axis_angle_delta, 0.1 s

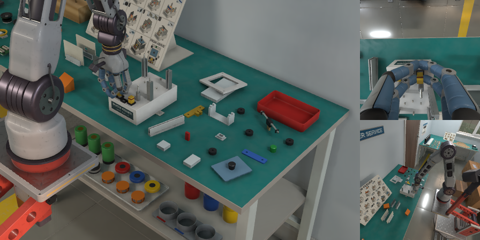R 646 59 92, 1 -1 -100, 0 100 -1, 0, tips 18 -6 144, 18 4 143, -18 12 146, -18 -12 146. Base. Camera -389 -1053 1100, 62 51 -59, 64 -76 2

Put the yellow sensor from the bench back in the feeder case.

position: 0.1 0.0 -0.3; rotation: -0.33 -0.65 0.69 1.1; thumb: 0.0 1.5 -0.8; index: 0.0 -2.3 -1.4; middle: 0.0 -3.1 -1.9; ring: 0.0 3.1 -1.8
base: 0.0 0.0 0.0
